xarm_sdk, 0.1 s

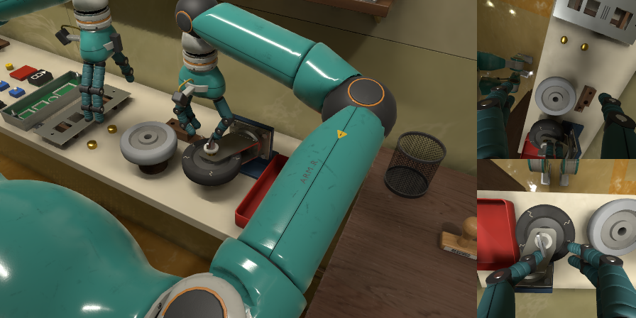R 462 35 138, 0 1 -100, -11 99 1, 37, tips 0 -29 146, 12 25 147, -12 25 147. L 411 226 182, -1 0 -100, 96 28 -1, 126, tips 0 75 145, 12 -74 147, -12 -74 147. Base. Camera -20 -330 624, 63 37 -69, 52 -86 1
right.set_servo_cartesian([461.7, 34.8, 138.0, 179.6, 0.3, -173.8])
right.set_gripper_position(246)
right.move_thumb(0.0, -28.7, 145.7)
right.move_index(11.5, 24.6, 146.6)
right.move_middle(-11.5, 25.2, 146.6)
left.set_servo_cartesian([410.8, 225.6, 182.0, -179.5, -0.1, 106.2])
left.set_gripper_position(850)
left.move_thumb(0.0, 75.1, 145.4)
left.move_index(11.5, -74.1, 146.5)
left.move_middle(-11.5, -74.1, 146.5)
base.move(0.0, 0.0, 0.0)

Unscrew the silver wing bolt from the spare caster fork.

right.set_servo_cartesian([452.9, 53.0, 139.0, 179.4, 0.5, -173.7])
right.set_gripper_position(234)
right.move_thumb(0.0, -27.0, 145.3)
right.move_index(11.5, 24.4, 145.9)
right.move_middle(-11.5, 25.4, 146.6)
left.set_servo_cartesian([410.8, 225.8, 182.1, -179.5, -0.1, 106.2])
base.move(-0.2, -0.2, 0.0)
